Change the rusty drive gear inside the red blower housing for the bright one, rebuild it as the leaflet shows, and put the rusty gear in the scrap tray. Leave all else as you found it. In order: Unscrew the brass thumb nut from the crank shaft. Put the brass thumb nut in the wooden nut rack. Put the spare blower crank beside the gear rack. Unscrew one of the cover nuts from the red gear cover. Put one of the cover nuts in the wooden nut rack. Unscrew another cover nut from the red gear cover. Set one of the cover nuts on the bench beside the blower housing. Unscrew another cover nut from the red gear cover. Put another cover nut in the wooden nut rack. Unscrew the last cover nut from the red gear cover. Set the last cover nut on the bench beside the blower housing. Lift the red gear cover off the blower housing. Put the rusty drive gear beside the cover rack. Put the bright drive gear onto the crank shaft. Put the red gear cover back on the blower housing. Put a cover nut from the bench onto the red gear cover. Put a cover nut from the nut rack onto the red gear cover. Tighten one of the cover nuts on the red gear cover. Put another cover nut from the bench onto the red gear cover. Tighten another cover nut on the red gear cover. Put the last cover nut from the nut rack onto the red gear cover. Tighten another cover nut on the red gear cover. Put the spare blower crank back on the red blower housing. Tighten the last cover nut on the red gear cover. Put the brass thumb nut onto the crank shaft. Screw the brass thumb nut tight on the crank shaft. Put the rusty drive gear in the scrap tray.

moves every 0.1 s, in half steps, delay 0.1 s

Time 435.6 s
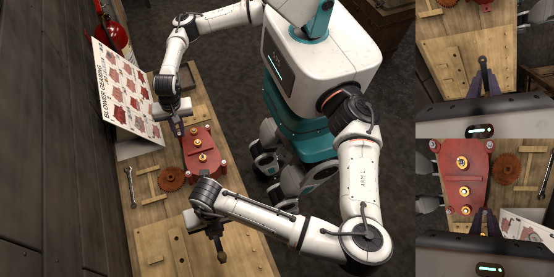C558 R456733399500600500401500485014e467675472 L489721305502600495596500529017e558646280

hold
hold
R502496500
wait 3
R502496502500500500514
R502496502500500500507
hold
hold
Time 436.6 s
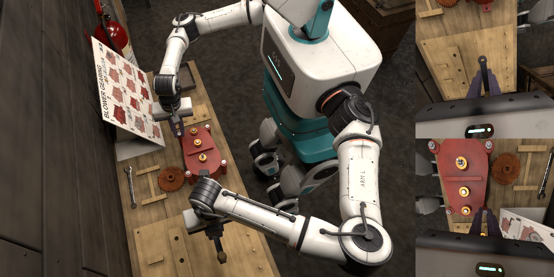C558 R456733399500600500401500485018e467675472 L489721305502600495596500529017e558646280

R500498500
hold
hold
hold
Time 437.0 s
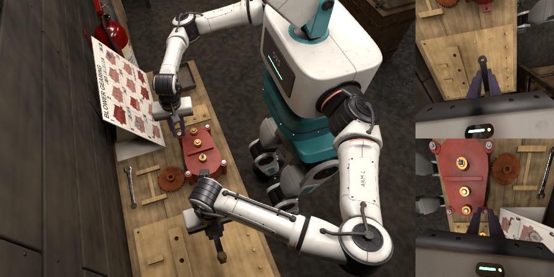C558 R457732399500600500401500485021e467674472 L489721305502600495596500529017e558646280

R500500500500474500500
R500500500500426500500
R500500500500394500500
R500500502500384500500
